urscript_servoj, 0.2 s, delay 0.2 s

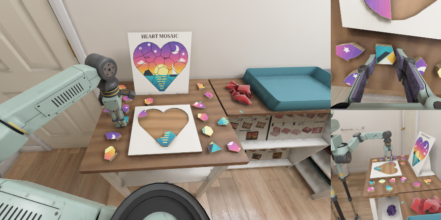R joints -80 102 79 115 75 95 49, 626 157 877, -1 1 -100, -100 -8 0, 41. Torso joints 586. Base. Head -5 46. Camera 236 -7 1317, 69 -6 -72, -9 -100 0
servoj([-1.4040, 1.7783, 1.3817, 2.0084, 1.3033, 1.6572, 0.8533])
rq_move(168)
set_torso([0.586])
set_base([0.000, 0.000, 0.0000])
set_head([-0.0905, 0.8005])

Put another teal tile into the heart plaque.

servoj([-1.3951, 1.8134, 1.3147, 1.9888, 1.2446, 1.7049, 0.9106])
rq_move(175)
set_head([-0.0927, 0.8001])
